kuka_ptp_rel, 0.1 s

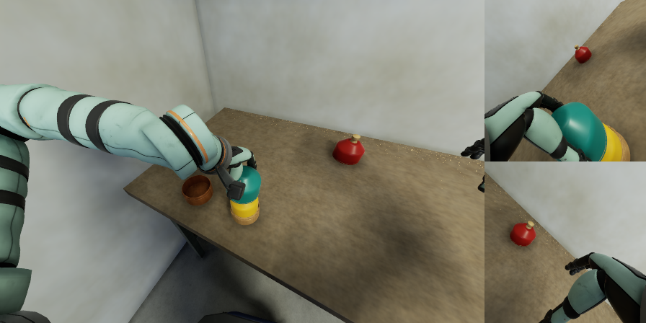R joints 120 104 -89 124 -128 94 -140, 477 -355 200, 0 1 -100, 93 -38 0, 81, tips 13 -10 103, 18 89 104, 3 89 105. L joints 111 69 -76 138 95 -86 107, 424 78 144, 3 -4 -100, -94 34 -4, 80, tips 12 8 104, 17 -86 105, 4 -82 106. Torso joints 176. Base. Head 12 32. Camera 191 18 436, 69 18 -70, 20 -98 -5

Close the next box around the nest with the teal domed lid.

R: PTP_REL {A1 0.02, A2 0.04, A3 0.02, A4 0.06, A5 -0.01, A6 0.03, A7 0.00}
L: PTP_REL {A1 -0.12, A2 0.01, A3 -0.05, A4 0.14, A5 -0.21, A6 0.00, A7 0.13}
L: GRIP(64.8)
